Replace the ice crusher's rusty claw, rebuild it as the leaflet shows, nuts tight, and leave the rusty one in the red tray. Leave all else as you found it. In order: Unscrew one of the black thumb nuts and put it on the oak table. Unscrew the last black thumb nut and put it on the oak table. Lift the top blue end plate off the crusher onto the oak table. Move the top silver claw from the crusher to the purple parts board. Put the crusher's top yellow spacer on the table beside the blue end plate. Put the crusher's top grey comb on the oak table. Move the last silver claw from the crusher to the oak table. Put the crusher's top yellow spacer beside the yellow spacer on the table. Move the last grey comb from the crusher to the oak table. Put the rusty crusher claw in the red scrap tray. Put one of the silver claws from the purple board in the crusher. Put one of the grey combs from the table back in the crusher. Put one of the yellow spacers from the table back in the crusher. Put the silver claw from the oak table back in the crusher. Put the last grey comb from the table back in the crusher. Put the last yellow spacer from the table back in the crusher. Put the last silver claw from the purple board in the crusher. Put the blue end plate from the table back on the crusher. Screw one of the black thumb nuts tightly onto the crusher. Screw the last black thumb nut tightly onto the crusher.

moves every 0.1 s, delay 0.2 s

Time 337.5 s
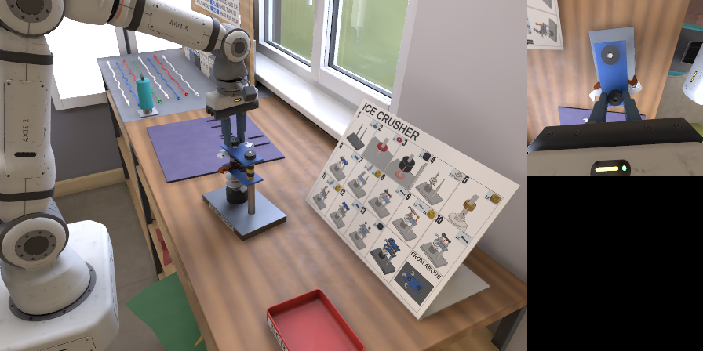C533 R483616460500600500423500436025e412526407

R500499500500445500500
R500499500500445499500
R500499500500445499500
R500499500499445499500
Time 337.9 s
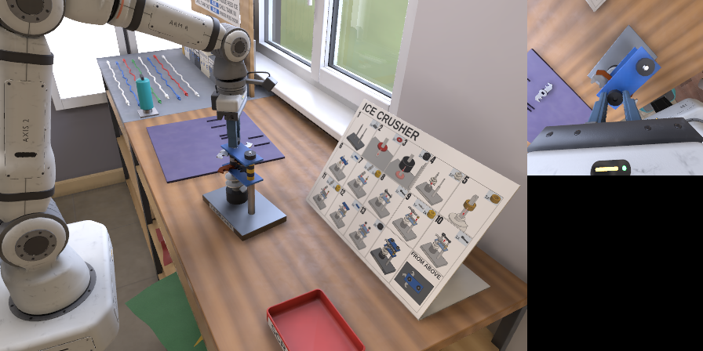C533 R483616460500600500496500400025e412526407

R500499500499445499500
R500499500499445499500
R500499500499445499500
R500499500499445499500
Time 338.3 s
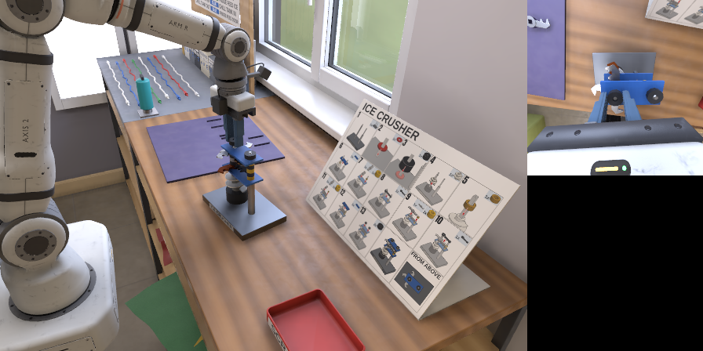C533 R483616460500600500571500429025e412526407

R500499500499445499500
R500500500499445499500
R500500500500446499500
R500500500500446499500
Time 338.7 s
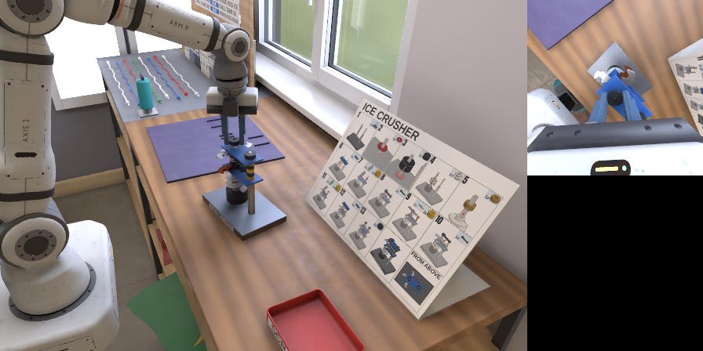C533 R483616460499600500600501504025e412526407

R500500500500445499500
R500499500500445499500
R500499500500445499500
R500499500500449499500
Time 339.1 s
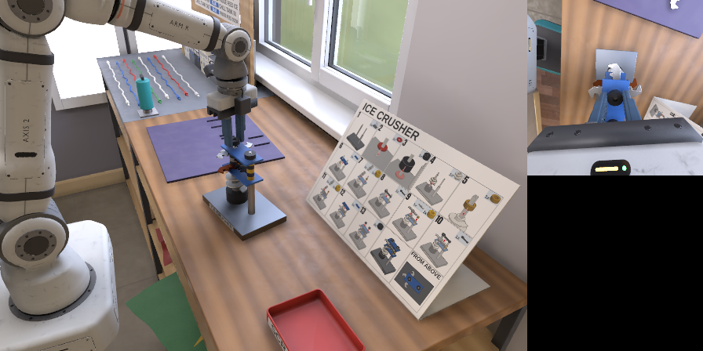C533 R483616460499600500565501576025e412526407

R500498500500468500500
R500496499500488500500
R500497499
hold
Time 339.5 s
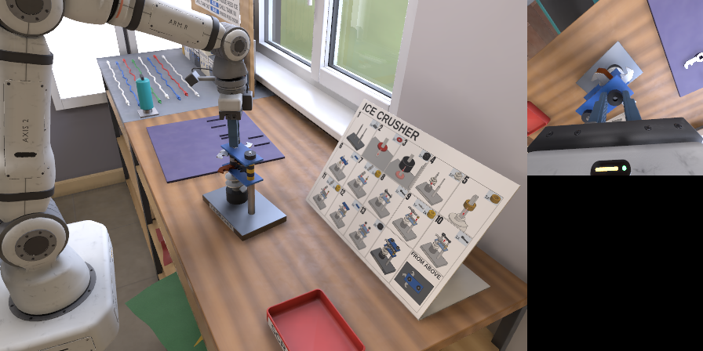C533 R483616460500600500502500600025e412526407

hold
R500493500
R501486499500501500500
R506484494500505500500
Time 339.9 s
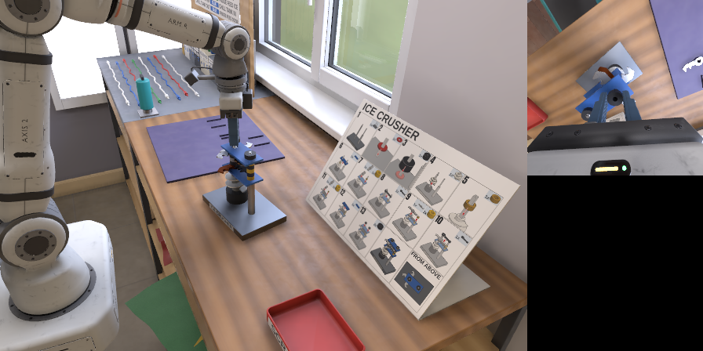C533 R483615460500600500500500600025e412526407

R514485487500510500500
R521491481500514500500
R525497477500517500500
R527501475500518500500
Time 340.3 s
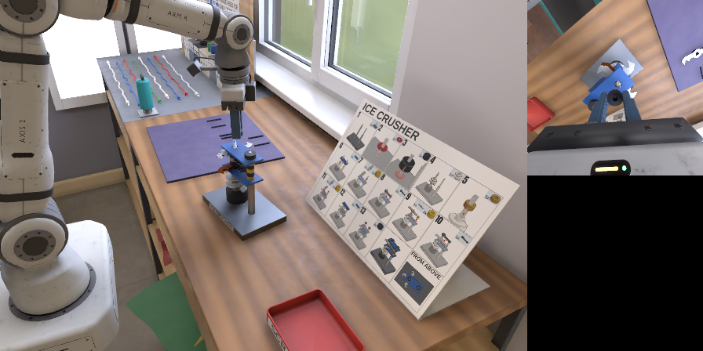C533 R486609457500600500507500600025e411526405

R528501475500518500500
R528503475499518500500
R527506476499518500500
R526511477500518500500
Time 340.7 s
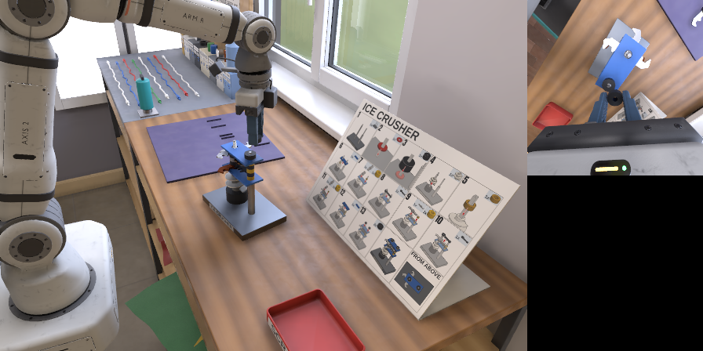C533 R497608447500600501533499594025e417527404

R525515477500518499500
R523520479500518499500
R521523481500518500500
R519526483500518500500
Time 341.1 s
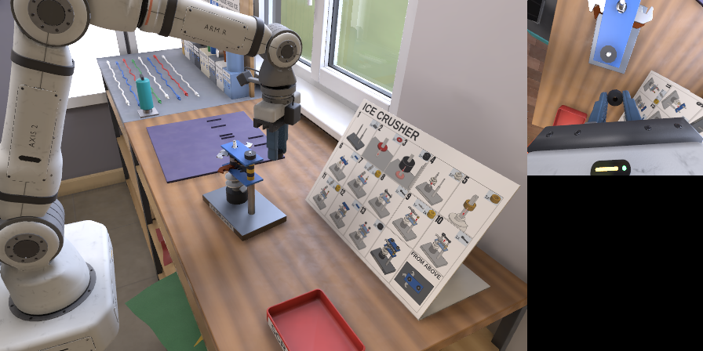C533 R509613436500600500558500582025e424529404

R517529485499519500500
R514531487499519499500
R512532489500518499500
R511532489500518500500
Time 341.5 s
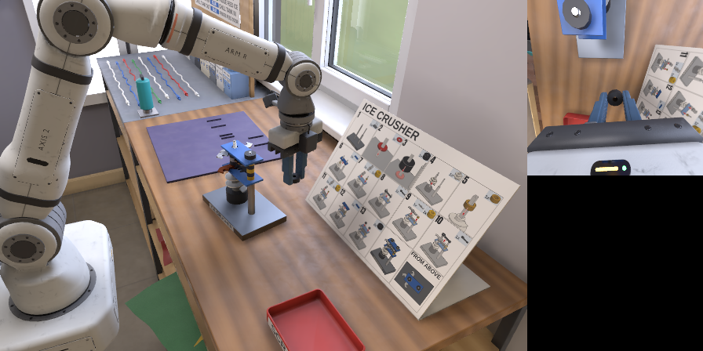C533 R517624429499600500578501562025e433533404

R512533489500518500500
R512533490500518500500
R511533490500518500500
R510534491500517499500
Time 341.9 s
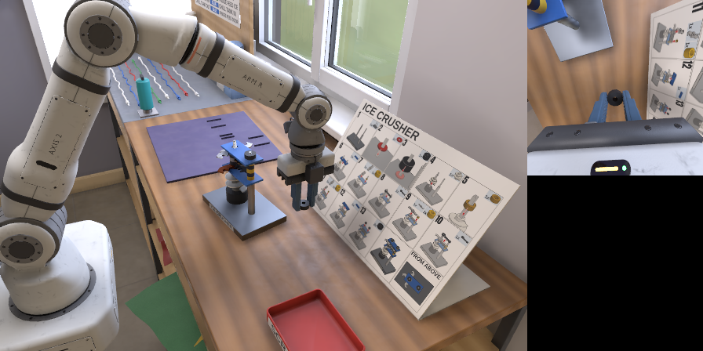C533 R522639424500600500592501539025e442537404

R508534493500515499500
R505529495500509500500
R503524497
R501516499
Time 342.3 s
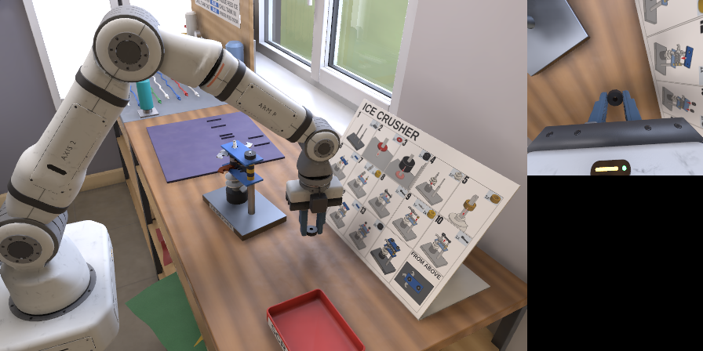C533 R527654420500600500599500514025e450543404

R500510500
hold
hold
hold
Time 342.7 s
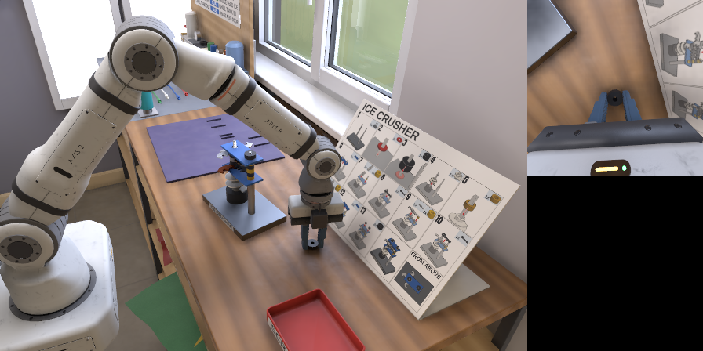C533 R527662419500600500599500511025e455546404

R499500500500500500515
R499500500500500500513
hold
hold
hold
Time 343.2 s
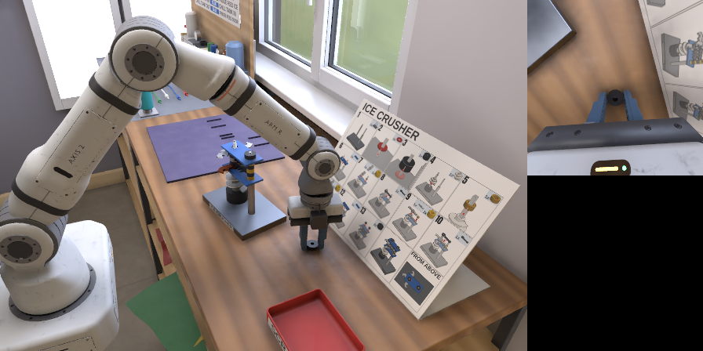C533 R527662419500600500599500511033e455546404

hold
R500496500
R500489500
R497480502500504500503
R494472504500510500500
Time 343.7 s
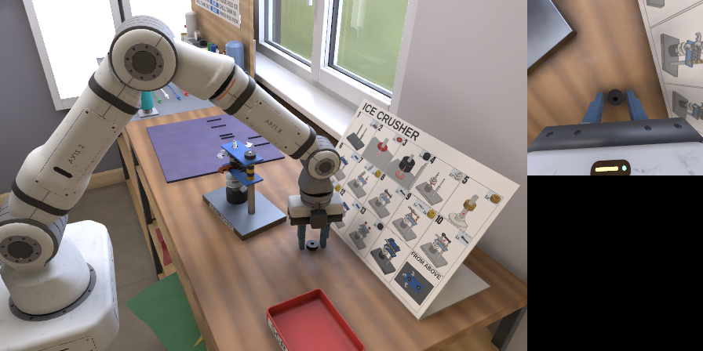C533 R527661419500600500599501511038e454546404

R491468507500515500500
R489467508501518500500
R488468508501519500500
R488468509500520500500
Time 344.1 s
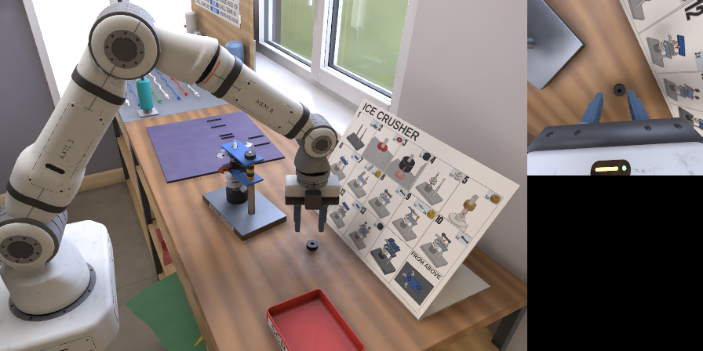C533 R525649421500600500600500495041e448541404

R488468509500519500500
R488468509500519500500
R487468509500519501500
R487469510500519501500
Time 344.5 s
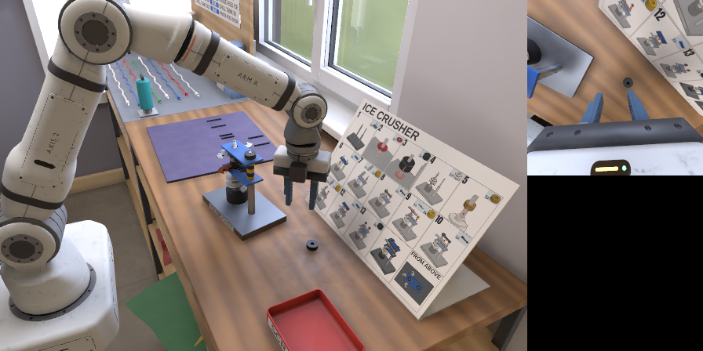C533 R519635425501600500594500466041e439535404

R486470510500519500500
R484471512501519500500
R481474514501519500500
R480477515500519501500
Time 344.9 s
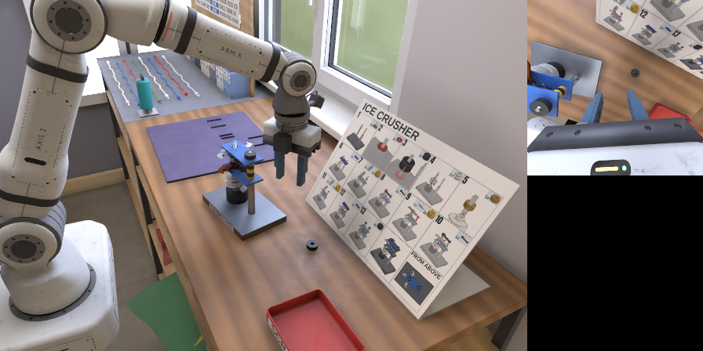C533 R513621430500600500580499440041e430531403

R477480517500519501500
R476484519500519500500
R473489519500519500500
R473493520501519500500
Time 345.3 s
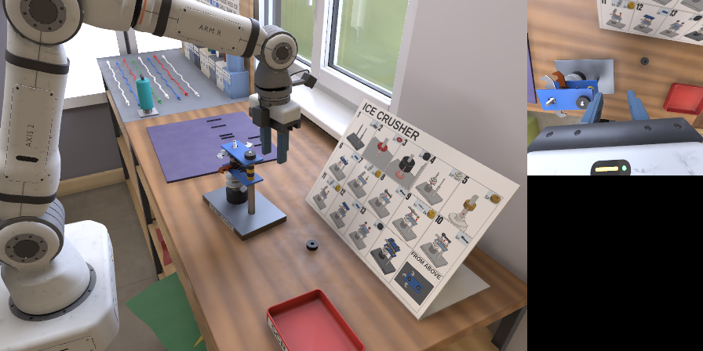C533 R504611437500600500559500419041e421528403

R477499518501516501500
R484505512501511501500
R492507506500506500500
R497503502500502500500
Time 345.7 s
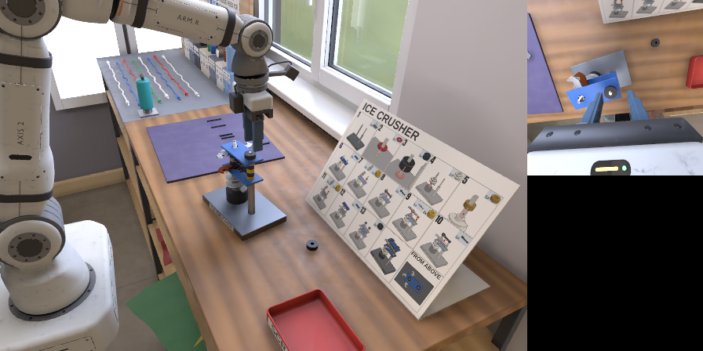C533 R494609445500600500537500407041e414526403

R499501501
hold
R500500500
R500503500
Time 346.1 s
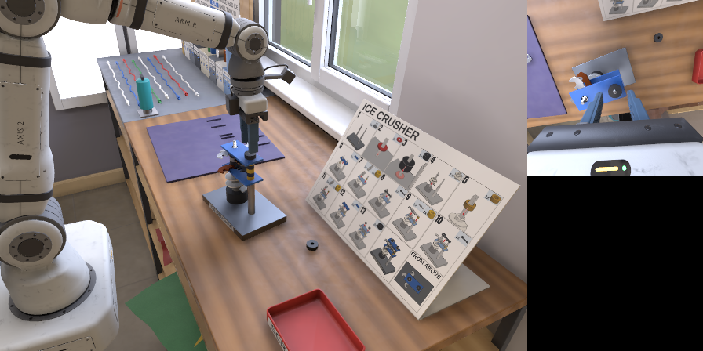C533 R492611446500600500534500406041e413526403

R500510500
R500515500
R500515500
R500510500
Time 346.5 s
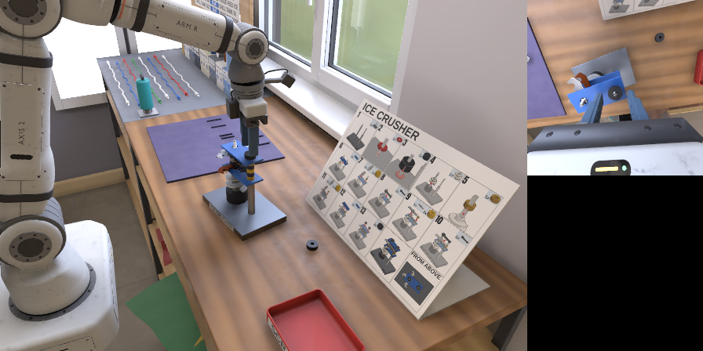C533 R492614446500600500534500406041e414526403

R500505500
hold
hold
R500499500500500500460
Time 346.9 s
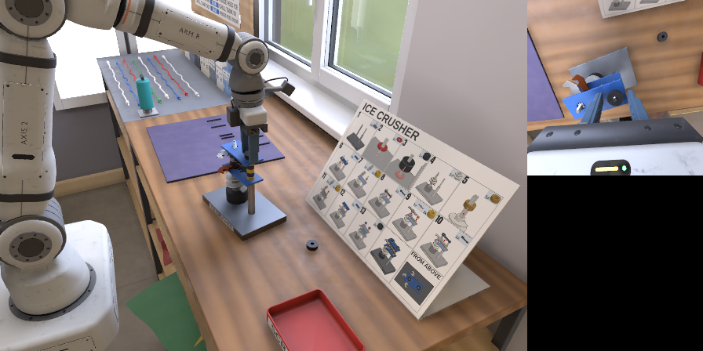C533 R492618446500600500534500406041e415526404

hold
hold
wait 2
R500500500
hold
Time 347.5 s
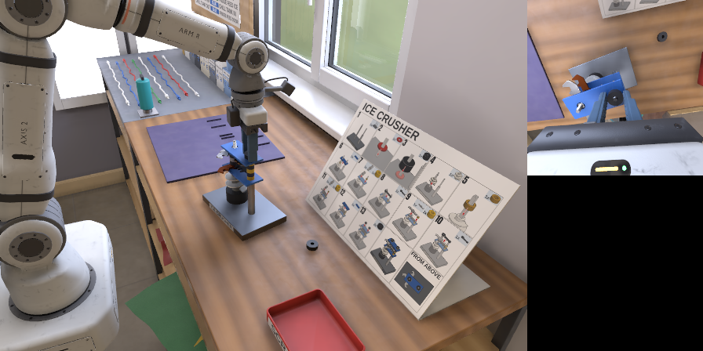C533 R492618446500600500534500406026e415526404

hold
R500500500500479500500
R500500500500458500500
R500500500500450500500
R500500500500450500500
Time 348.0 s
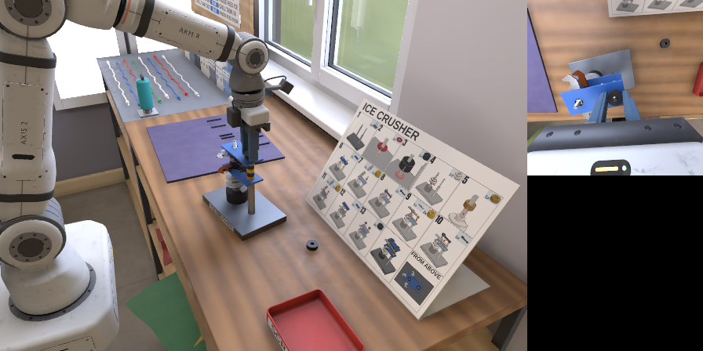C533 R492618446500600500553500415025e415526404

R500500500499450500500
R500500500499450499500
R500500500500450499500
R500500500500450499500
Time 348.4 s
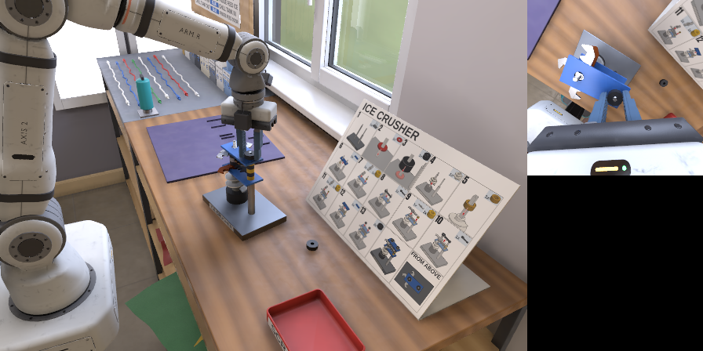C533 R492618446499600500597501475025e415526404

R500500500499450499500
R500500500499450499500
R500500500500450499500
R500500500500450499500
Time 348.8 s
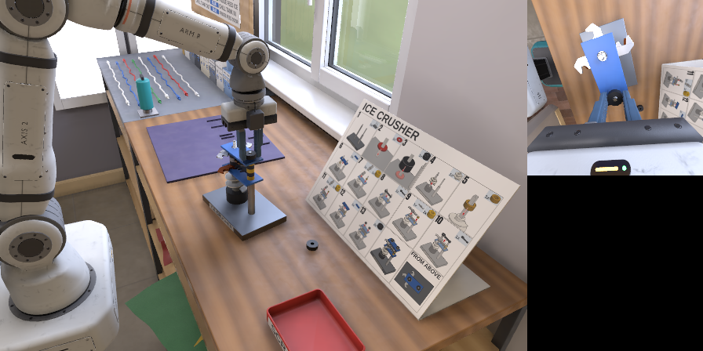C533 R492617446499600500588501548025e415526404

R500500500500450499500
R500500500500450499500
R500500500500450499500
R500500500500453499500
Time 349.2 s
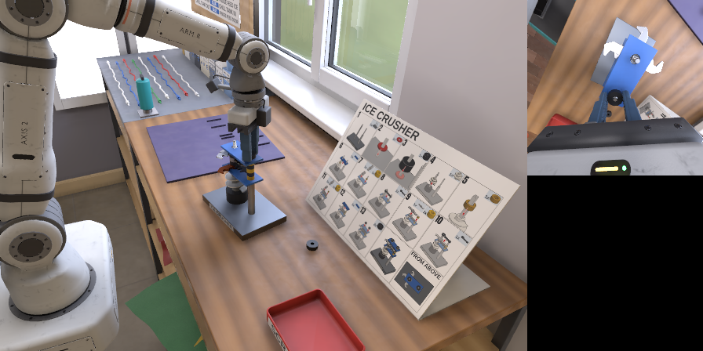C533 R493617446500600500531500595025e415526404

R500500500500471500500
R500500500500490500500
hold
hold
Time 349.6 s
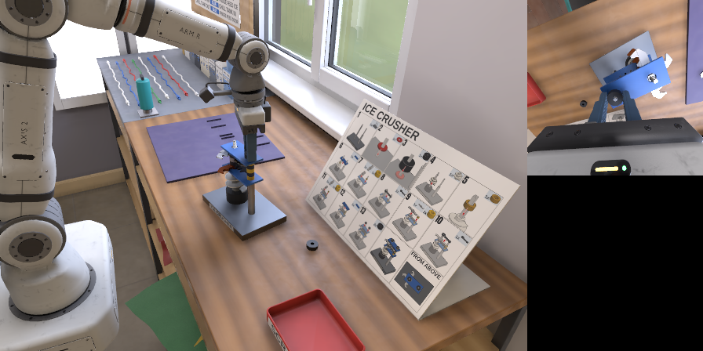C533 R493617446500600500478500598025e415526404

R500500500500500500515
R500500500500500500510
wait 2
R500500500500504500500
R500500500500523500500
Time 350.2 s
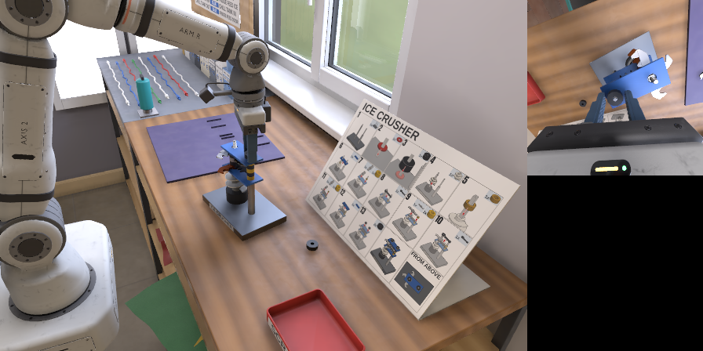C533 R493617446500600500478500597035e415526404

R500500500500543500500
R499499500500552500500
R499499500500554500500
R500500500501555500500
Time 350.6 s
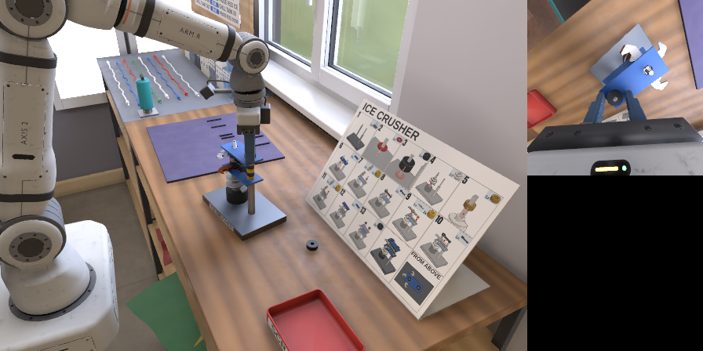C533 R493618446500600500511500599035e415526404

R500500500501555500500
R500500500500554500500
R500500500500554500500
R500500500500555500500
